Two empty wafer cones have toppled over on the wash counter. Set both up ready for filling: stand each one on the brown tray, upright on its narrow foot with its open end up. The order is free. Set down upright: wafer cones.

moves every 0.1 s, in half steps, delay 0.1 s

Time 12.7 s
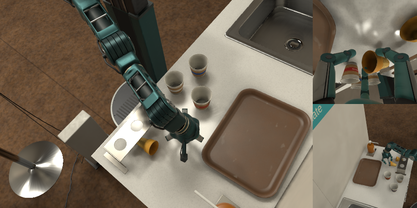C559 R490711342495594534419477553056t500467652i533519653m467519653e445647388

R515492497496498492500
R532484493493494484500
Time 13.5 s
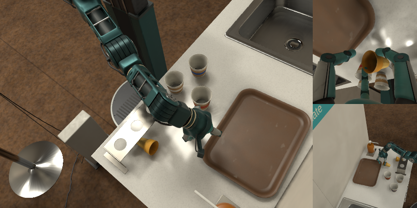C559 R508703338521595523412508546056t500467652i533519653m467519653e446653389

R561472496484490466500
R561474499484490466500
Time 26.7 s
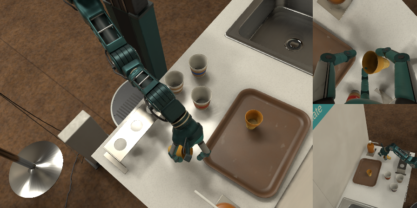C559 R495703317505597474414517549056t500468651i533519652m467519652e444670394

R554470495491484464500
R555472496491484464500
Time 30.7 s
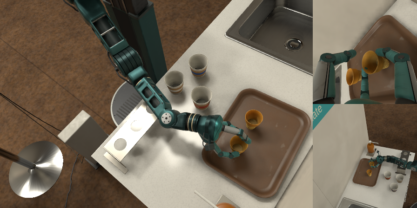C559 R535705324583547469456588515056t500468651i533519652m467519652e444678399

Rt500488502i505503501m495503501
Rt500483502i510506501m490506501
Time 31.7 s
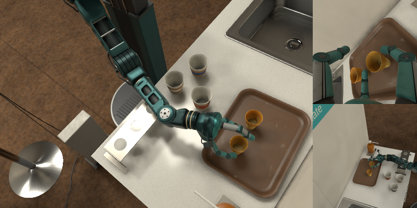C559 R534700325583547469456588515084t500450653i544525652m457525653e442683401

R486442504
R486438504
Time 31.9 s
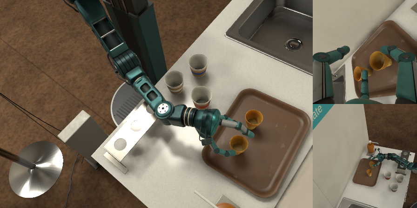C559 R533694325583547468456588515084t500450653i544525652m456525653e441685401

R486438507
R486444507
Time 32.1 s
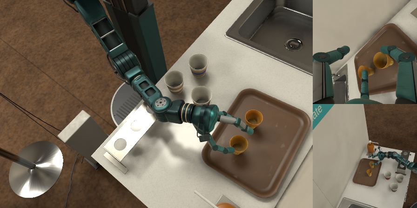C559 R531687326583547468456588515084t500450653i544525652m456525653e441686402

R489452504
R490458502
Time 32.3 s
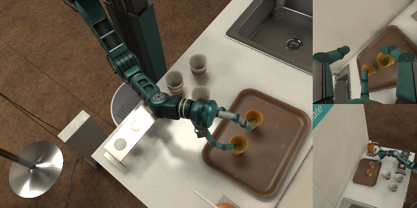C559 R530681327583547468456588515084t500450653i544525652m456525653e440686401

R495474503
hold
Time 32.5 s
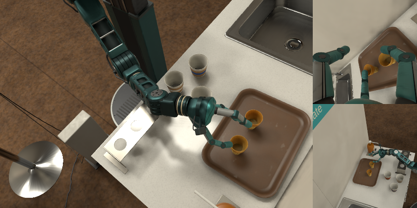C559 R529678327583547468456588515084t500450653i544525652m456525653e440686401

R500500500
hold
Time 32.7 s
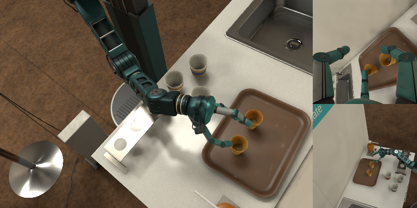C559 R529678327583547468456588515084t500450653i544525652m456525653e440686401

hold
hold
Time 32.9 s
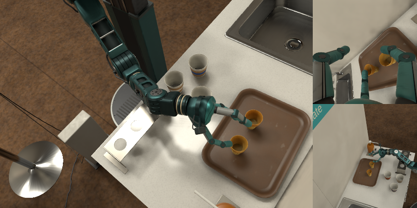C559 R529678327583547469456588515084t500450653i544525652m456525653e440686401

hold
hold
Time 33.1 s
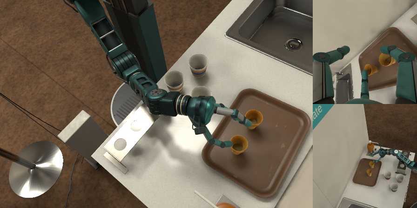C559 R529678327583547469456588515084t500450653i544525652m456525653e440686401

hold
hold
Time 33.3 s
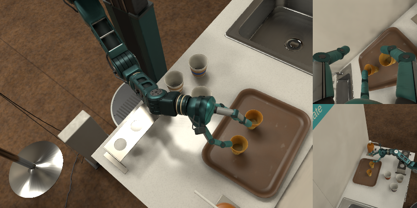C559 R529678327583547469456588515084t500450653i544525652m456525653e440686401

hold
hold
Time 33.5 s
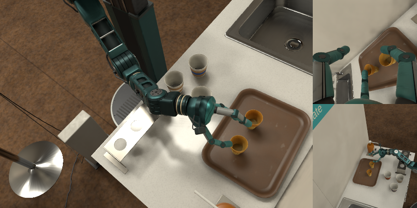C559 R529678327583547469456588515084t500450653i544525652m456525653e440686401

hold
hold
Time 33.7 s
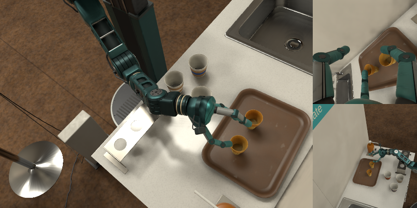C559 R529678327583547469456588515084t500450653i544525652m456525653e440686401

hold
hold
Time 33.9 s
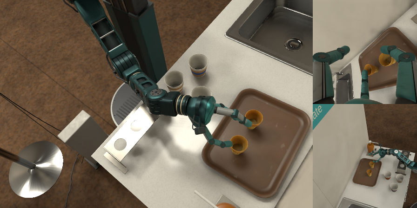C559 R529678327583547469456588515084t500450653i544525652m456525653e440686401

done
